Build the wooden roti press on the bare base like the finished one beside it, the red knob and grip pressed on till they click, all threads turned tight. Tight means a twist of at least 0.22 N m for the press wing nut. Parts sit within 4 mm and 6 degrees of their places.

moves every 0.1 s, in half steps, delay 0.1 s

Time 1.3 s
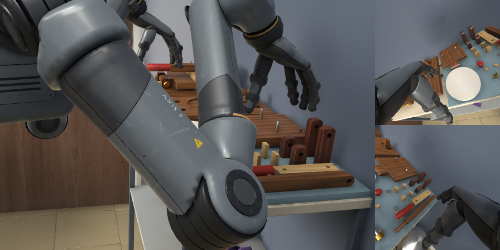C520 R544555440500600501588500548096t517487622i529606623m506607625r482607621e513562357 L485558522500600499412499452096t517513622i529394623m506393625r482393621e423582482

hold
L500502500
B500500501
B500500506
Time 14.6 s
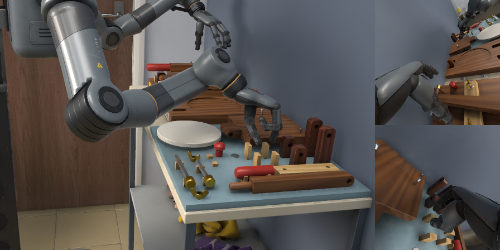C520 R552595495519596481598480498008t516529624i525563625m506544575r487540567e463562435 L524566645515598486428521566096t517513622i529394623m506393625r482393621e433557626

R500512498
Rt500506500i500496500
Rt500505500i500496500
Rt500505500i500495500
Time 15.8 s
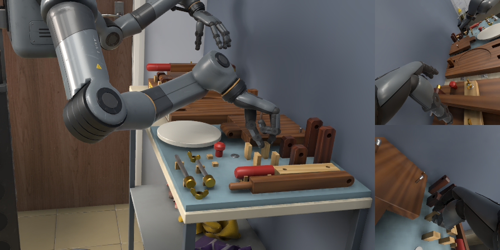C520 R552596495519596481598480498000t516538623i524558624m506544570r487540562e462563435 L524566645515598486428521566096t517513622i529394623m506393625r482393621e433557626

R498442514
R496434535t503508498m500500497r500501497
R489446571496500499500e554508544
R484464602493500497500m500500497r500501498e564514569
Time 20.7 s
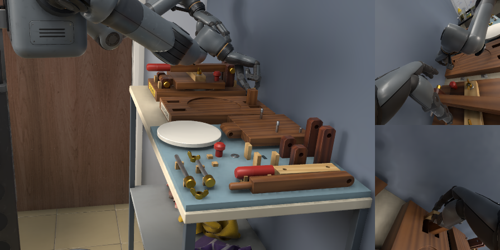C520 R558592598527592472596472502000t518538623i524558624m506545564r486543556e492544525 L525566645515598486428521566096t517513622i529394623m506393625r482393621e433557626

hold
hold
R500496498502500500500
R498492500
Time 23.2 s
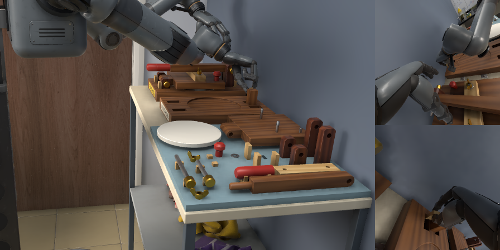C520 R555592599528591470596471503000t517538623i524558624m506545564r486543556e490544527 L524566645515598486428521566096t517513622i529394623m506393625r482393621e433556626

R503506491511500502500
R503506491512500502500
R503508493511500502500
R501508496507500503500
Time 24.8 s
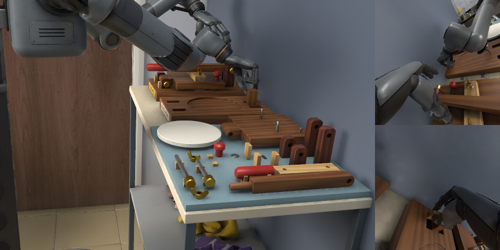C520 R556594598526595480597474500000t517538623i524558624m506545564r486543556e493548521 L524566645515598486428521566096t517513622i529394623m506393625r482393621e433556626

R505514493502500502500
R507516491502500502500
R507516491502502502500
R507516491502502500500
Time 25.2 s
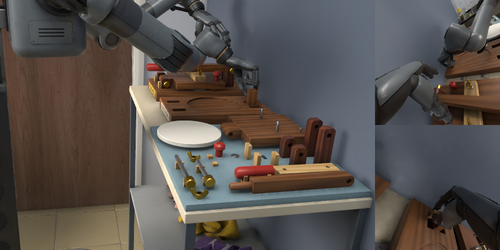C520 R556595597525595482597474500000t517538623i524558624m506545564r486543556e493548520 L524566645515598486428521566096t517513622i529394623m506393625r482393621e433556626

R505514493502500500500
hold
hold
hold
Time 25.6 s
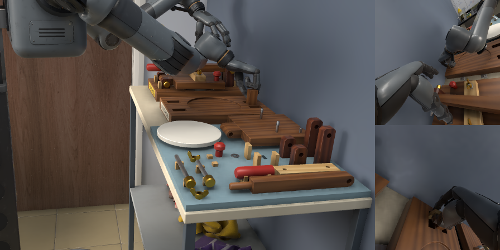C520 R557597596525595483597474499000t517538623i524558624m506545564r486543556e493549519 L524566645515598486428521566096t517513622i529394623m506393625r482393621e433556626

R501504496502500500500t502507498
R504500497503498495500t501504499i499496499
R504496501503494491500t500499500i500501500
R504496501504494485500
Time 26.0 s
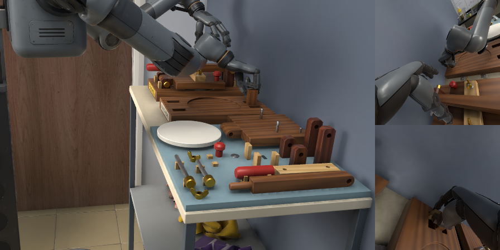C520 R558597596527595484596472500000t517538623i525558625m506545564r486543556e493550518 L524566645515598486428521566096t517513622i529394623m506393625r482393621e433557626

R504498501505494481500t500498500i500502500
R506502499505494481500t500498500i500502500
R504500501505496481500
R502500502
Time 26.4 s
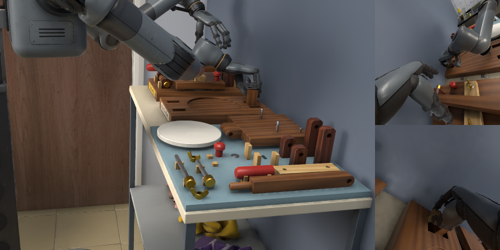C520 R559597597540591489592460503001t517535623i525561625m506545564r486543556e494552514 L524566645515598486428521566096t517513622i529394623m506393625r482393621e433556626

R502498500501498496500
R500480500
R500460498500500500500
R500434498
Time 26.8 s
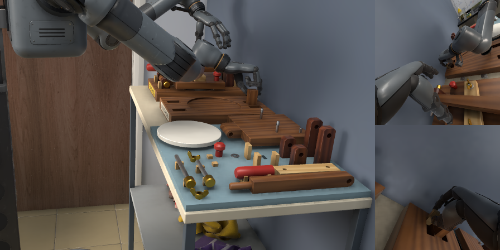C520 R560594597544589491590456503002t517534623i525561625m506545564r486543556e494552513 L525566645515598486428521566096t517513622i529394623m506393625r482393621e433556626

R499418492t500496500i500502500m500499503r500499503e524480484
R493426457503500504500m500500506r500498506e530492449
R485448419508500509500t500495500m500500506r500498507e526512411
R482478389510500511500m500500506r500498506
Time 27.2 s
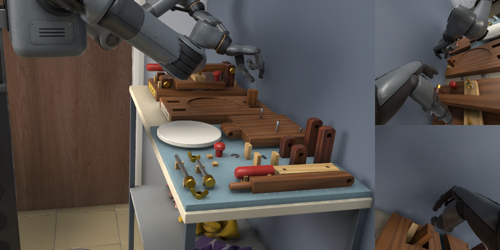C520 R558579591542590492591458503006t517531623i525563625m506544568r487541560e499549507 L524566645515598486428521566096t517513622i529394623m506393625r482393621e433556626

R481502380510502511500m500500505r500499505
R480516378510502511500m500499504
R479518380508500511500e478520374
R478518378508500513500m500500502e471508373
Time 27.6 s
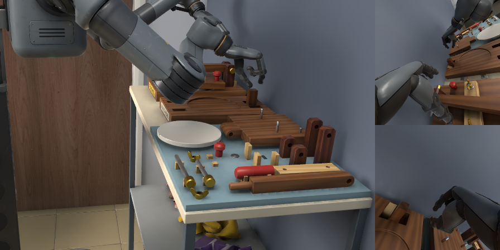C520 R554578566535594500594465499008t517529623i525563625m506544574r487540566e499556482 L525566645515598486428521566096t517513622i529394623m506393625r482393621e433556626

R480518378510502513500m500500501e459502375
R486520375510502513500e452492376
R492518376510500513500e446478377
R500518376510500513500e440466382
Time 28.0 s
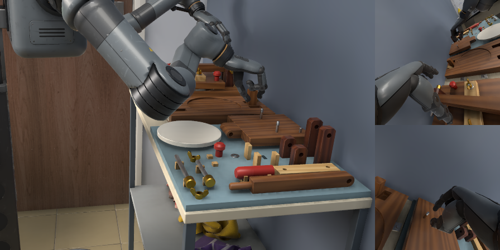C520 R550582539527596507596473497008t517529623i525563625m506544575r487540566e490556454 L524566645515598486428521566096t517513622i529394623m506393625r482393621e433556626

R506518377510502511500e438452391
R513518378510502511500
R517518378510500513500
R517518378512500512500
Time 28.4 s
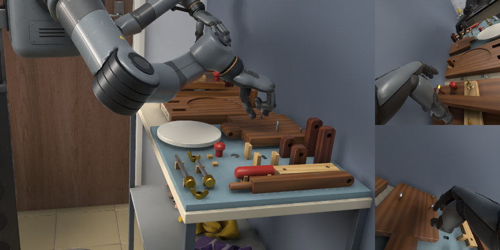C520 R551585513519597514598482495008t517529623i525563625m506544575r487540566e477547430 L524566645515598486428521566096t517513622i529394623m506393625r482393621e433556626

R517518380512502510500
R517516390510502511500e452434455
R517514402508500509500e464438467
R512510425505500507500
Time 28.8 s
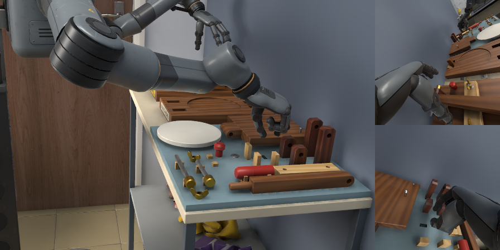C520 R554589489510597522599491494008t517529623i525563625m506544575r487540566e464532416 L524566645515598486428521566096t517513622i529394623m506393625r482393621e433557626

R508508448505500505500
R504504473
hold
R500500498
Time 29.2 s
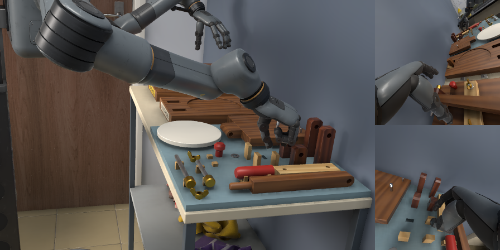C520 R556591479507596525600494494008t517529623i525563625m506544575r487540566e460525413 L524566645515598486428521566096t517513622i529394623m506393625r482393621e433556626

R500500500
hold
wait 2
R500514500
R500526502498500500500
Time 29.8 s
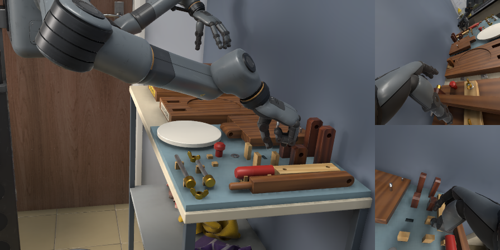C520 R556591479507597525600494494008t517529623i525563625m506544575r487540566e460525413 L524566645515598486428521566096t517513622i529394623m506393625r482393621e433556626

R500530502
R500526500t500502500i500498500
R500520500t500504500i500496500
R500512502500500498500i500496500
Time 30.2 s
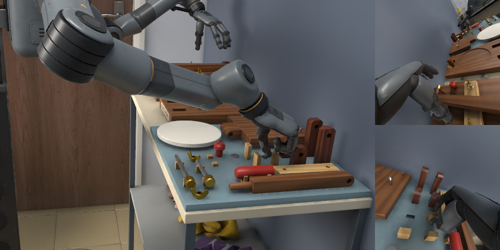C520 R556597479507597524600494494007t517530623i525563625m506544575r487540566e460529414 L524566645515598486428521566096t517513622i529394623m506393625r482393621e433556626

Rt500503500i500495500
Rt500503500i500495500
Rt500503500i500495500
Rt500503500i500495500
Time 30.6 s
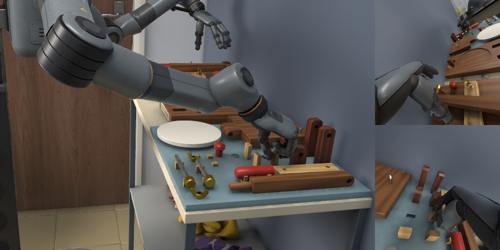C520 R556598480508597524600493494000t517534623i524557625m506544575r487540566e459531415 L524566645515598486428521566096t517513622i529394623m506393625r482393621e433556626

Rt500501500i500498499
Rt501505498i500494497m500500498r500500499
Rt501508497i499492496m500500497r500500497
hold
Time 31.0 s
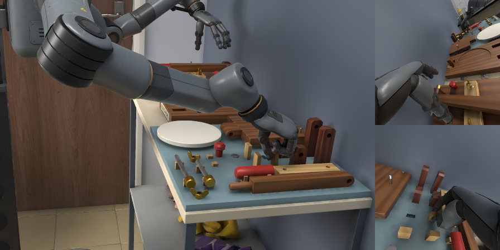C520 R556598480508597524600493494000t517534623i524555624m506544574r487540566e459531415 L524566645515598486428521566096t517513622i529394623m506393625r482393621e433556626

R500496500t501508498i499492497m500500497r500500497
R500480500m500500497r500500497
R500458500t502508498m500500497
R499432504m500500497r500500497
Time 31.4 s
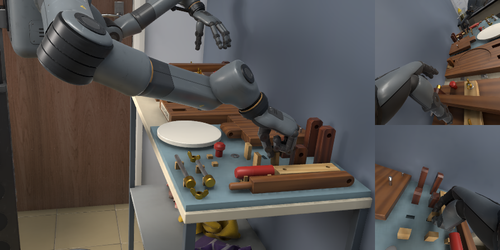C520 R556595479508597524600493494000t516535623i524555624m506544570r487540562e460530414 L524566645515598486428521566096t517513622i529394623m506393625r482393621e433556626

R497416517e509444492
R491428556502502500500m500500497r500501497e525464502
R487450593504502499500e543492513
R486472612506500499500m500500497r500501498e555528528
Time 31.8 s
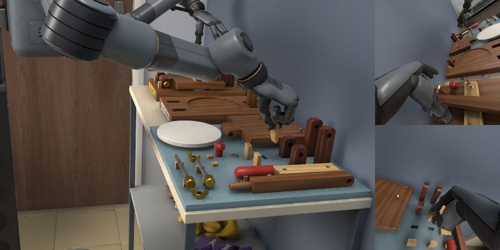C520 R555580488508596525600493493000t516535623i524555624m506544567r487541559e462521413 L524566645515598486428521566096t517513622i529394623m506393625r482393621e433556626

R485490620506500499500e559556537
R485498622508500499500e563570551
R488498624508500499500t503508498m500501498r500501499
R494498623506500499500
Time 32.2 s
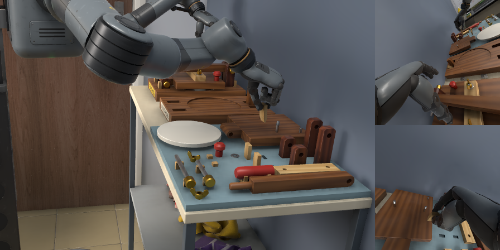C520 R552578513509595530599493492000t516535623i524555624m506544565r487541557e475531421 L524566645515598486428520566096t517513622i529394623m506393625r482393621e433557626

R502498623506498499500
R512498624508498499500
R520498622508500499500e557544602
R525498619506500499500e553530605
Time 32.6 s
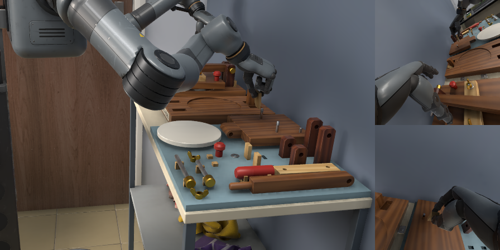C520 R553578540510593534599493492000t516535623i524555624m506545563r486542557e488547440 L524566645515598486428520566096t517513622i529394623m506393625r482393621e433557626

R527498617506500499500e546522606
R527500617506500499500e538516607
R528506613508502499500e529510605
R526524595
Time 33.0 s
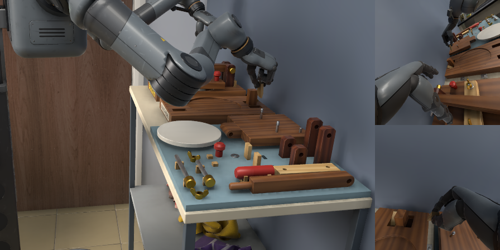C520 R559578566510592538599493491000t516535623i524555624m506545563r486542557e499552463 L524566645515598486428520566096t517513622i529394623m506393625r482393621e433557626

R519542570504500497500
R512550535504500497500
R505546507
R501530494
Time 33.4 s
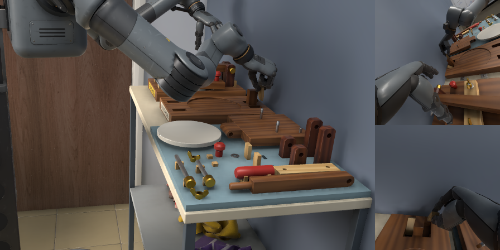C520 R562586580511591540599492491000t516535623i524555624m506545563r486542557e500554479 L524566645515598486428521566096t517513622i529394623m506393625r482393621e433557626

hold
hold
R500500500
hold
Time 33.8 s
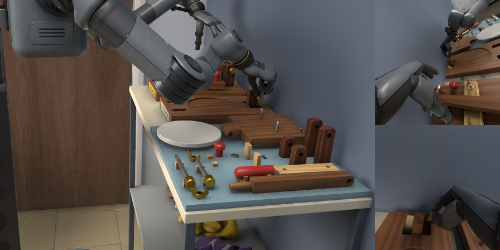C520 R562589579511591540599492491000t516535623i524555624m506545563r486542557e499555478 L524566645515598486428521566096t517513622i529394623m506393625r482393621e433556626

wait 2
R500500500
R499502504
R495502507
R495502507
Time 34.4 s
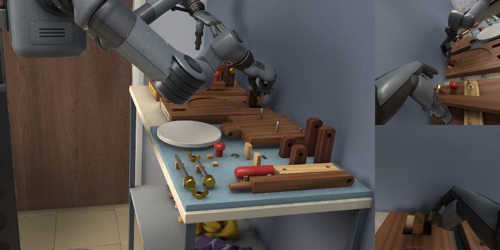C520 R562589580511591540599492491000t516535623i524555624m506545563r486542557e499556478 L524566645515598486428521566096t517513622i529394623m506393625r482393621e433557626

R495502507500498500500
R495504507
R497504505
R500504502
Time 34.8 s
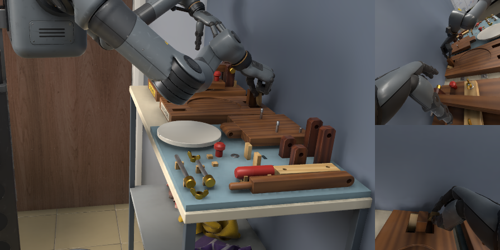C520 R561590581511591540599492491000t516535623i524555624m506545563r486542557e499556480 L524566645515598486428521566096t517513622i529394623m506393625r482393621e433557626

R500506500
R500506498
R502506498
R501504496
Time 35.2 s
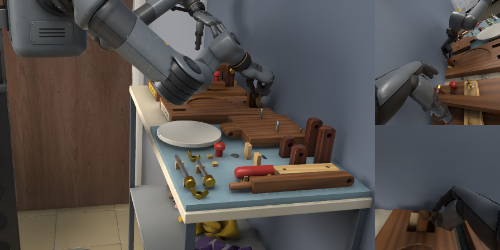C520 R561591581511591540599492491000t516535623i524555624m506545563r486542557e499556480 L524566645515598486428521566096t517513622i529394623m506393625r482393621e433557626

R499504496498500500500
R500504500492500499500
R499506506488500498500
R497508509488500498500e509490517
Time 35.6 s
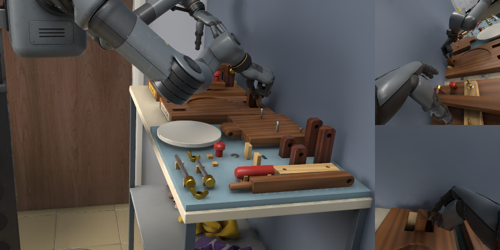C520 R561592581511592537599491492000t516535623i524555624m506545563r486542557e499556480 L524566645515598486428521566096t517513622i529394623m506393625r482393621e433556626

R497512509489500498500
R501510506493500497500
R501510504496500499500
R502512502496500499500
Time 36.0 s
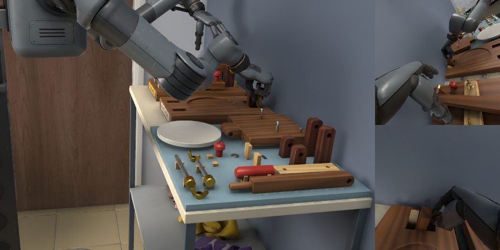C520 R561594582513594531599489492000t516535623i524555624m506545563r486542557e500555484 L524566645515598486428521566096t517513622i529394623m506393625r482393621e433557626

R502512502496500499500
R503510504496500499500
R501510504496500501500
R501510504496500501500
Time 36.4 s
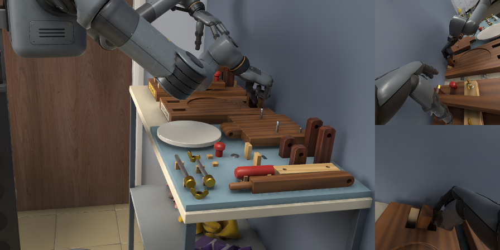C520 R562596582514595528599488493000t516535623i524555624m506545563r486542557e500555485 L524566645515598486428521566096t517513622i529394623m506393625r482393621e433557626

R500508502
hold
R500504500
hold
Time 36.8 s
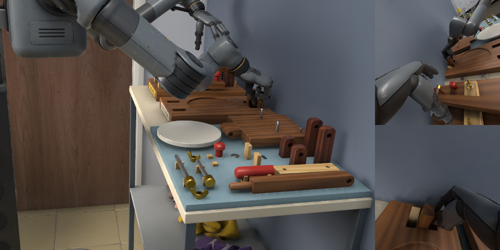C520 R562597583513596526599488493000t516535623i524555624m506545563r486542557e500555486 L524566645515598486428521566096t517513622i529394623m506393625r482393621e433557626

hold
R500500500
hold
hold
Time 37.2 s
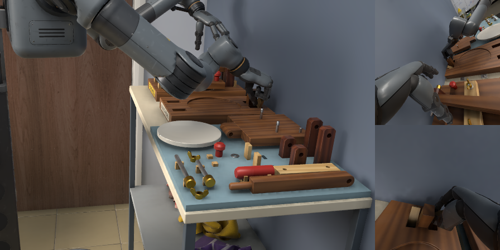C520 R562597583513596526599488493000t516535623i524555624m506545563r486542557e500555486 L524566645515598486428521566096t517513622i529394623m506393625r482393621e433557626

hold
hold
hold
R498500498501502494500t502504499i500496499
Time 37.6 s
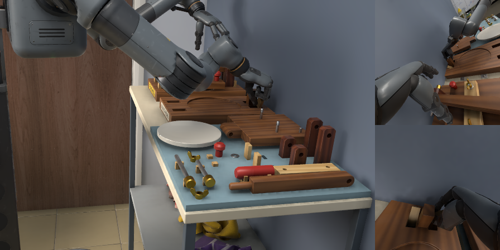C520 R562597583513596526599488493000t516535623i524555624m506545563r486542557e500555486 L524566645515598486428521566096t517513622i529394623m506393625r482393621e433557626

R496500499502504488500t500499500i500499500
R500500500503506483500i500501500
R502502502505506481500t500498500i500501500
R504502501505504479500t500498500i500502500
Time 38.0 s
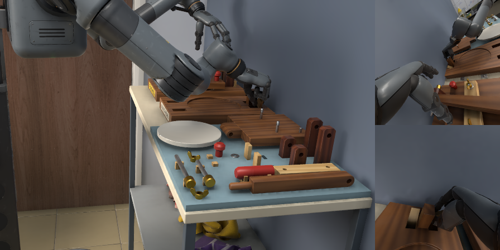C520 R562597583523593528597479489001t516534623i524556625m506545563r486542557e499556486 L524566645515598486428521566096t517513622i529394623m506393625r482393621e433557626

R504500501505504481500t500498500i500503500
R502500502504502489500t500498500
R500498502501500496500t500499500i500503500m500499505r500499504
R500484500i500503500m500500506r500498506
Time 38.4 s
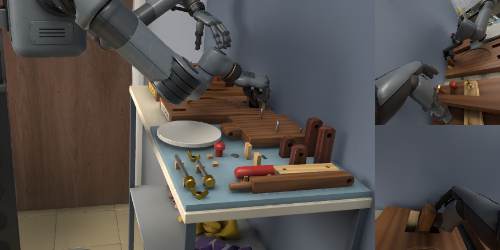C520 R563597583534589530594469486004t516531623i525559625m506545563r487542557e497558486 L524566645515598486428521566096t517513622i529394623m506393625r482393621e433557626

R499468494t501500500m500501507r500498508
R491466471m500500506
R481474444m500499505r500500504e500498439
R476482427m500499504e494498426
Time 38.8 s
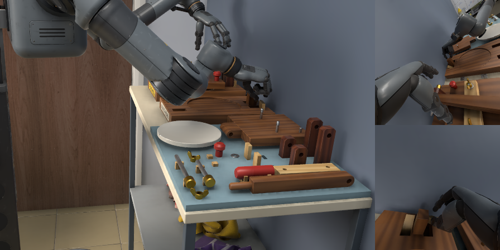C520 R562591579534589530594469486005t517531623i525562625m506545572r487540565e498558483 L524566645515598486428521566096t517513622i529394623m506393625r482393621e433557626

R476488427e488498425
R478492441r500500501e488498439
R485496458
R493498479
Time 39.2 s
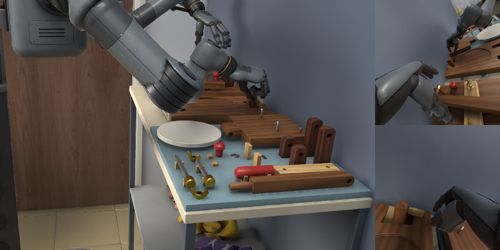C520 R557588565534589530594468486005t517531623i525562625m506544574r487540566e496557468 L524566645515598486428521566096t517513622i529394623m506393625r482393621e433556626

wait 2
Rt500499500i500501500
R500500500t500495502i501507502m500500505
Rt499482503i502521503m500505523
Rt500468501i503533501m500529543
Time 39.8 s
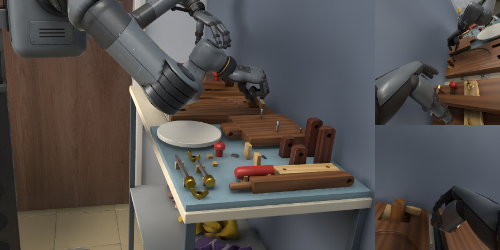C520 R556588563534589530594469486007t517530624i525563625m506544575r487540567e495557465 L524566645515598486428521566096t517513622i529394623m506393625r482393621e433557626

Rt500463497i503533497m500554543
Rt501472496i502525496m500552527
Rm500538508
Rm500518500
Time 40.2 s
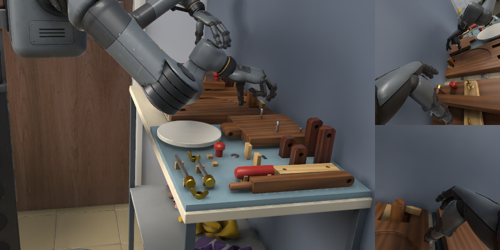C520 R556588563534589530594469486085t517493624i528600625m506589625r487540567e495557465 L524566645515598486428521566096t517513622i529394623m506393625r482393621e433557626

hold
hold
Rm500494500
Rm500474496
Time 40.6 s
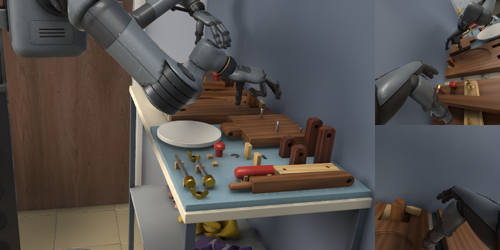C520 R556588563534589530594469486096t517487622i529606623m506607625r487540567e495557465 L524566645515598486428521566096t517513622i529394623m506393625r482393621e433557626

Rm500444474
Ri500499500m500446456
Rm500467460
Rm500490477
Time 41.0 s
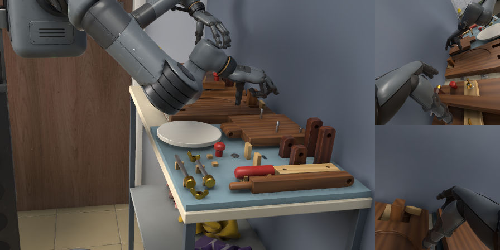C520 R556588563534589530594469486073t517487622i529605623m506548592r487540567e495557465 L524566645515598486428521566096t517513622i529394623m506393625r482393621e433557626

Rm500497493
Rm500499494
hold
hold
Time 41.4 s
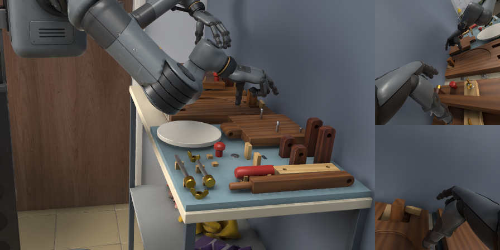C520 R556588563534589530594469486070t517487622i529605623m506544577r487540567e495557465 L524566645515598486428521566096t517513622i529394623m506393625r482393621e433557626

hold
R505500505509502505500t500505502i499489502
R510502513522502511500t500511502i499484502
R518504521535504517500i499484501
